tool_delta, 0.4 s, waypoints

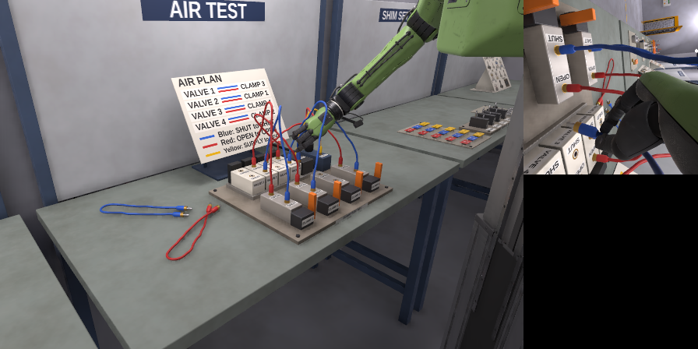R 117 357 1060, -64 72 29, -43 -2 -90, 0, tips 21 38 124, 21 57 125, 6 33 91, -11 40 109. Base. Camera 1361, 0 39 92, 100 0 0

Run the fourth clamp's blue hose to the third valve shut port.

R481506517506488504500t500506498i499493497m500500500r500500500 B500500500
